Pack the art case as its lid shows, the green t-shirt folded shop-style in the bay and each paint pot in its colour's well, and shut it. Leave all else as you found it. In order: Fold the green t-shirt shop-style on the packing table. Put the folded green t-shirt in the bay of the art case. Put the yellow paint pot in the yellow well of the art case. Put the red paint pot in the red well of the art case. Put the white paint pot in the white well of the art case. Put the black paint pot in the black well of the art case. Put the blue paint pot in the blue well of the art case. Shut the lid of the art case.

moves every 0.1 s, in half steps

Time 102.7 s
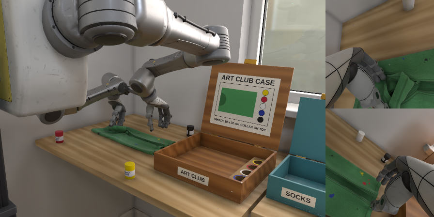C514 R495589534500600501565499576047t513519634i525583635m507583635r489583631e534503457 L448609589490593464472463412059t508513632i524439634m506436635r489442632e387567518

L501504498
L499504496
L499502496
L499500498
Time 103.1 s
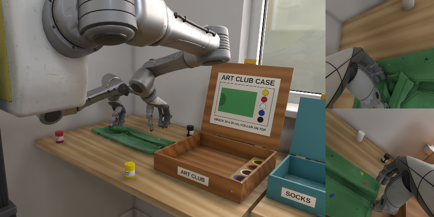C514 R495589534500600501565499576047t513519634i525583635m507583635r489583631e534503457 L448610589490593464472463412059t508513632i524439634m506436635r489442632e387567518

hold
hold
Lt500498501
Lt499508497
Lt498518492
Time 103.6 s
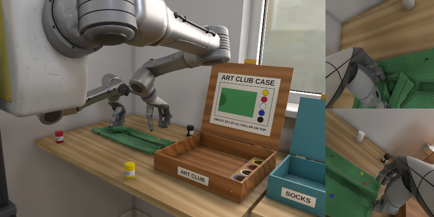C514 R495589534500600501565499576047t513519634i525583635m507583635r489583631e534503457 L448610589490593464472463412059t508513632i524439634m506436635r489442632e387567518

Lt498519491
hold
hold
hold
hold
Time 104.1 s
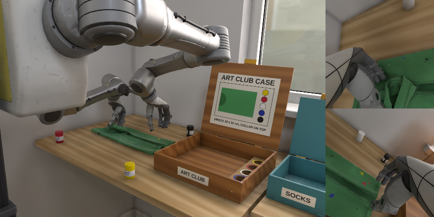C514 R495589534500600501565499576047t513519634i525583635m507583635r489583631e534503457 L448610589490593464472463412072t507527626i524439634m506436635r489442632e387567518

hold
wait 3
L502472499504510499500t502481508i501487501m500490500r500484500
L502448499510522497500t503477508
L502454499510526497500t503475507
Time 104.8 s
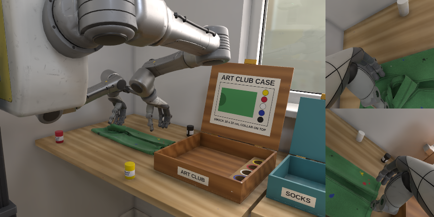C514 R495589534500600501565499576047t513519634i525583635m507583635r489583631e534503457 L448604590488595470462468413065t509509633i525428635m506428635r489428632e386567519

L503472495507526496500t502485502
L503486495505526495500t502490500
L502496493505526495500t502491500
L500498494503526495500t502490500
